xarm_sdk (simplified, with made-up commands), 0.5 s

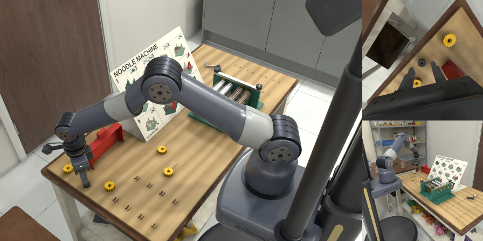R 608 240 823, 0 0 -100, 81 -59 0, 44. Base. Camera -36 744 1791, 35 -64 -69, -87 -49 1
arm.set_servo_cartesian([608.1, 239.8, 823.0, 179.9, 0.0, 53.6])
arm.set_gripper_position(337)
base.move(0.0, 0.0, 0.0)

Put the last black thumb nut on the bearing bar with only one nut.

arm.set_servo_cartesian([606.5, 239.9, 807.9, 179.9, 0.0, 53.6])
base.move(0.0, 0.2, 0.0)
